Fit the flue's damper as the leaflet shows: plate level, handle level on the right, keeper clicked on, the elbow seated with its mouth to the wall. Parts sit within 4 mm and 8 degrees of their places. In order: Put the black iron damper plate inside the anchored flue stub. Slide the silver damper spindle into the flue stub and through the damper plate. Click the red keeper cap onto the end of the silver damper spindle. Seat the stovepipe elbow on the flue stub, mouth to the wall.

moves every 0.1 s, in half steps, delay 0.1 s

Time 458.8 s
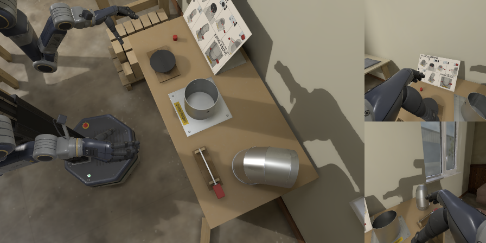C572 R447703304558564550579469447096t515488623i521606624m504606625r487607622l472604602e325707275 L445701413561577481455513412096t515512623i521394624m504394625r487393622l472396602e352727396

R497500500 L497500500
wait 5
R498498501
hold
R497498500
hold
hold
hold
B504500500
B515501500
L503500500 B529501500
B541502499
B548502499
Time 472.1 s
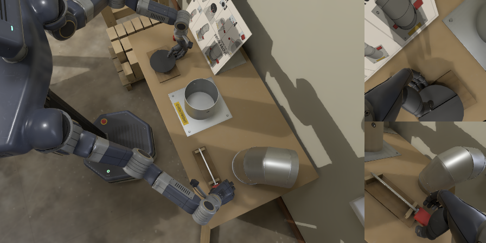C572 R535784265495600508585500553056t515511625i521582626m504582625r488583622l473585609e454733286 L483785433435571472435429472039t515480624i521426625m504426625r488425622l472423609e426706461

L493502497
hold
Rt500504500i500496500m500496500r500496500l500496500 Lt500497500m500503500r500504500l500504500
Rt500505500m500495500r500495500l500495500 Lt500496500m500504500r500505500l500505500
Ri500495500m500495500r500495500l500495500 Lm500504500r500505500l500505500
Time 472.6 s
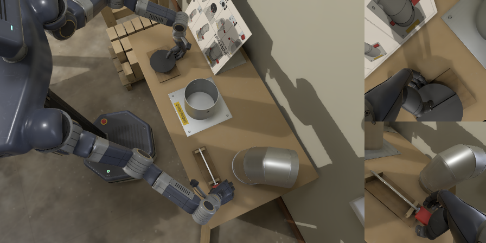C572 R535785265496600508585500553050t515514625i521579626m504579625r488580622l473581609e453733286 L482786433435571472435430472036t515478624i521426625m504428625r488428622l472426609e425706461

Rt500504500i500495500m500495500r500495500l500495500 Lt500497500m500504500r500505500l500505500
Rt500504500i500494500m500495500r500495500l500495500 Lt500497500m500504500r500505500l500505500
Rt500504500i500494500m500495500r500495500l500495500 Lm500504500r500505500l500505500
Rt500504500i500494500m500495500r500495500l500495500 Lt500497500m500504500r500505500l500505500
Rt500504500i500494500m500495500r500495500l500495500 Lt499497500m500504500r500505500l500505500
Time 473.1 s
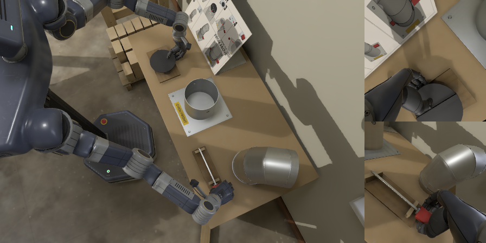C572 R535785265496600508585500553038t515519625i521572626m504572625r488573622l473574609e453733286 L482786433435571472435430472029t516474624i521426625m504434625r488435622l472433609e425706461

Rt500505500i500498500m500495500r500495500l500495500 Lt499497500m500504500r500505500l500505500
Rt500500499m500495500r500495500l500495500 Lt500497500m500504500r500500499l500505500
Rm500495500r500495500l500495500 Lt500497500m500504500l500506500
Rt500510498i500492498m500498499r500494500l500495500 Lt500497500m500504500l500506500
Rt501521496i500488497m500498498 Lt500497500m500504500l501506500
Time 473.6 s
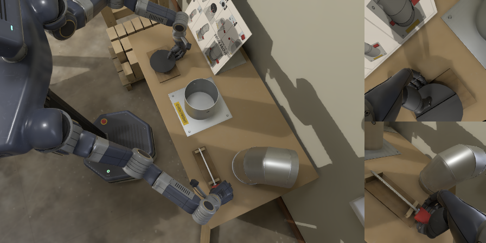C572 R535785265496600508585500553033t515520624i521569626m504566626r488564622l472566609e453733286 L482786433435571472435430472021t515469624i521426625m504440625r488437621l472443609e425706461

Rt502527493i500486496m500496497 L497498500t500497500m500499500r500499500
Rm500495498r500496498 Lt500497500m500499500
Rr500495498 Lt500497500
Rt501524494 Lt500497500
Rr501496499 Lt500497500
Lt500497500
Lt500497500
Lt500494498i500504499m500503499l500491499
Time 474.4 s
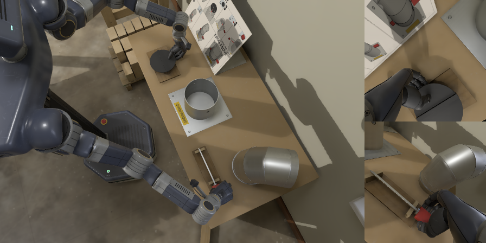C572 R535785265496600508585500553031t515522624i521569626m504567625r488564622l472564609e453733286 L482786433435571472435430472016t515463624i521425625m504439626r487435621l472446610e425706461

hold
Li500505499l500493500
Li500505500m500503499
Lt501495499i500506500
Lt501494498i500506499r500501500
Lt501493498i500506499m500504499
L496498498499500498500t501492497i500507498m500504498
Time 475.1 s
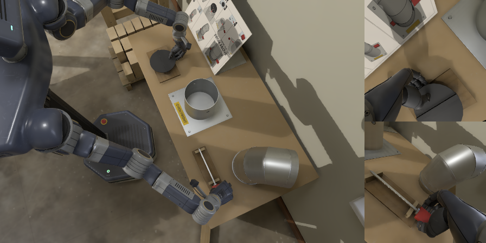C572 R535785265496600508585500553031t515522624i521569626m504567625r488564622l472564609e453733286 L482785433435571472435430471012t515461623i521426625m504441626r487436621l472437609e425706461

R497494500 L494494499500500497500r500502500
R497488500 L494488499502500496500t501492498m500505498l500501500
R498482501 L492478496504500492500t501493498i500502500m501507497r500503499
R498476501 L488468494505500489500t501493498m501508497r500504499
R498468501500500497500 L482458496507500485500t501492497i500503500m501509496l500501500
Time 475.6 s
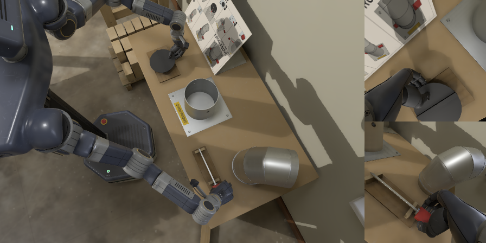C572 R535782265496600508585500553031t515522624i521569626m504567625r488564622l472564609e453733286 L481782432439574474432433470005t515457623i521434624m504440626r487436622l472438609e423705463

R499466506502500496500e507496510 L477452492507500483500t501491497i500503500m500509496e464476528
R500470510504500492500 L472452488507500483500t501490496m500509496r501503499l500501500e463476527
R499474513506498488500 L471452486507498483500t501489496i500503499m500510496r501503499l500501500e463476524
R500482517510498483500 L472450485507498485500i500503499m501511495l500502500
R502486520511500477500 L475446486506500488500t501488495i500503499r500503499
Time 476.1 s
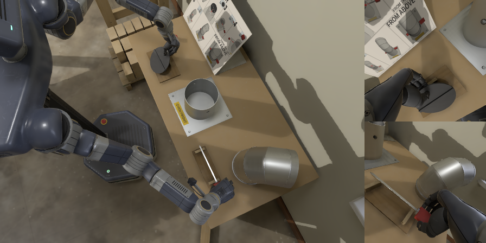C572 R536775267503599511584491554031t515522624i521569626m504567625r488564622l472564609e453734289 L475770430452585479422447466000t516455622i521438623m504441626r488439621l472439609e412699470

R503490522513500476500 L485440486505500489500t501487494i500503499m501512494r500501500
R505492524513500476500 L497436485503502493500t501486494i500504499r500501500
R504494527511500475500 L512432479m500513494e523468501
R503494525511500475500 L524430471497504500500t501485493i499506498r500501500e538466495
R503494525513500474500 L536432464496506498500t500483492i499507498r500501500e548470488
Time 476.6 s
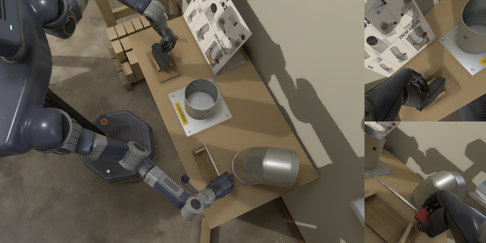C572 R538772276528593523578464551031t515522624i522569626m504567625r488564622l472564609e446740295 L475752424458589482418454466000t517455623i521438623m504443625r488441621l472441609e411691473

R503494522514500475500 L541436458494508499500t499481491i500508498r500501500l501501500e555476481
R502494523513500476500 L547438452494510499500t499480490r500502500e561472476
R503494525511500475500 L552440448494510499500t499480490i500510497m501511495
R504496527513500474500 L553440447493510497500t499478489
R505494524513500474500 L555442446493510497500i500511496m501512494r500502499
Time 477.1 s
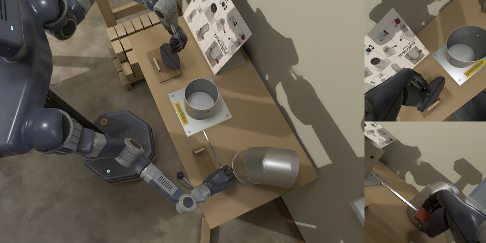C572 R541770283549580533566441545031t515522624i522569626m504567625r488564622l472564609e441743299 L489736411458589481414454476000t518454623i521438624m505444625r488443621l473442609e427684466

R503494525513498476500r500495498 L554448444494510499500t499477488i500512496m500513494l500501500
R503494525513500476500 L553452443496508498500t499476487
R503496525513500474500 L551462441496506498500e558476447
R503496525511500475500 L550470440496504498500t499474486i499514495m501514493r500501500e554478444
R503494525511500475500 L550480435t500473485e555484439
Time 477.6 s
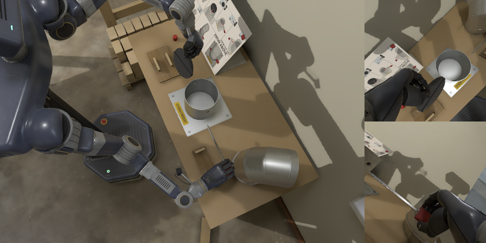C572 R543769289565564541551423538031t515522624i522569626m504567625r488564621l472564609e439744301 L503726397457588480413454484000t517454623i521438624m504444625r488445620l473443609e440679456

R504494527513500476500 L548486434t500472484i500515494
R506494525513500476500 L545490436
R503494525513498476500 L543492440t500471483i500516494m501515492r500501500
R502496520510498480500 L537494444
R502496516507500485500 L530494452
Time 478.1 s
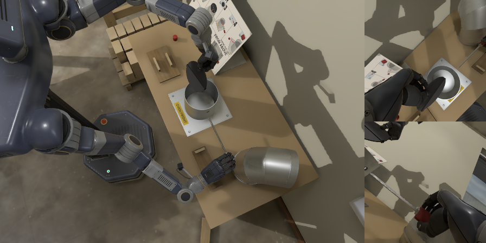C572 R545767297577542548531409528031t515522624i522569626m504567625r488564621l472564609e442743302 L518724378457588480413454484000t517454623i521438624m501446625r488447620l473443609e455676434

R499496513505500489500 L521494460
R499496508504500492500 L515494470t499470482r500501500e514492461
R498496504 L508496477e507494473
R497496502 L504496485e507496478
L500496490t498471483i499517493m504515492r500501500
